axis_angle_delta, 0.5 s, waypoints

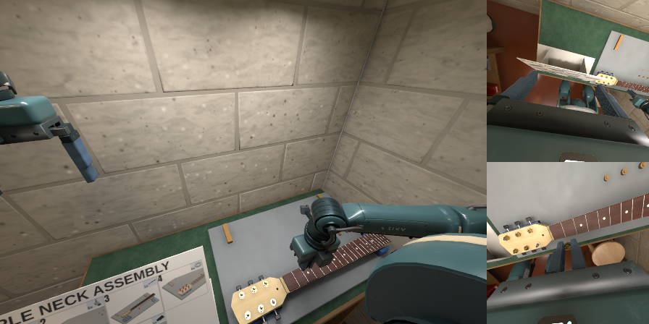R 267 -290 153, 1 2 -100, -9 -100 -2, 12. L 414 184 488, 0 0 -100, 0 -100 0, 110. Base. Head -22 32. Camera 112 -34 650, 79 -32 -53, -37 -93 0

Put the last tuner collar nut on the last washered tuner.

right position: -1.4 9.0 -3.3; rotation: -0.01 -0.02 1.00 53.4; gripper: 0.8
left position: 0.0 0.0 0.0
base: 0.0 0.0 0.0
